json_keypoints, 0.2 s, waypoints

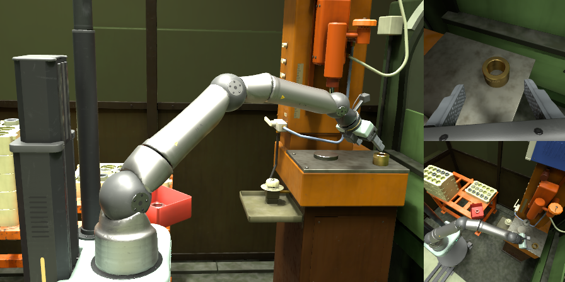R 782 392 308, 69 37 -62, 47 -88 0, 76. Camera 154 -938 642, 8 97 -24, 100 -8 2
{"arm": {"points": [698.7, 348.3, 382.4, 758.9, 434.9, 307.7, 804.2, 350.0, 307.8]}}

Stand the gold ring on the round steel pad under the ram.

{"arm": {"points": [717.1, 355.4, 373.2, 778.8, 442.5, 300.1, 823.6, 357.3, 299.9]}}
